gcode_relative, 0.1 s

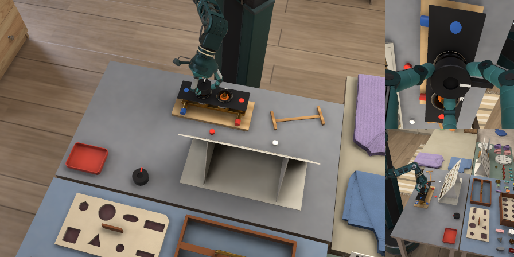R 248 204 134, 0 -1 -100, -96 -27 0, 49, tips 0 -32 152, 30 17 152, -28 16 152. Base. Camera 807 928 1321, -30 -43 -85, -79 61 -3

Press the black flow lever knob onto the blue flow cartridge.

G91 G1 X0.0 Y0.0 Z0.0 A0.0 B0.0 C0.0 S34.7
